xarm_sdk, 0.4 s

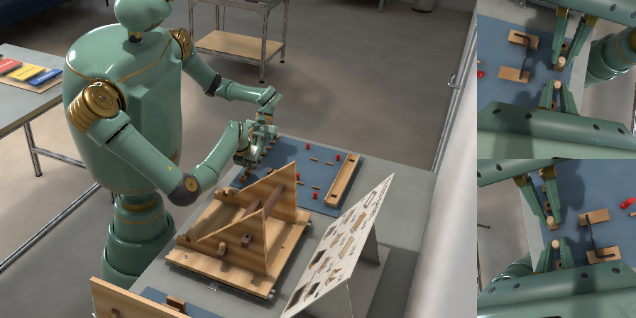R 352 161 49, 6 50 -87, 99 -11 0, 15. L 357 220 49, -6 -49 -87, -99 11 0, 15. Base. Camera 753 -1193 1037, -25 79 -56, 95 32 2
right.set_servo_cartesian([351.5, 161.4, 48.6, -180.0, -30.0, 83.4])
right.set_gripper_position(113)
left.set_servo_cartesian([357.4, 219.7, 48.6, 180.0, -29.7, -96.4])
left.set_gripper_position(117)
base.move(0.0, 0.0, 0.0)

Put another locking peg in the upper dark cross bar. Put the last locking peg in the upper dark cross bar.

right.set_servo_cartesian([351.9, 161.6, 53.2, -180.0, -30.0, 83.4])
right.set_gripper_position(4)
left.set_servo_cartesian([358.0, 220.0, 53.1, 180.0, -29.7, -96.4])
left.set_gripper_position(4)
base.move(0.0, 0.2, 0.0)
